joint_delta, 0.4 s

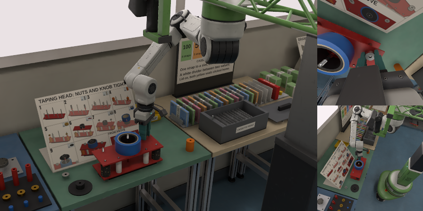R joints 22 90 -130 121 -113 56 -108, 578 135 103, -1 0 -100, 56 -83 -1, 26. Torso joints 563. Base. Camera -572 830 931, 74 -49 -46, -54 -84 4

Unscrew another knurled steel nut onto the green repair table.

R418581425502521390028515 T496 B500500500
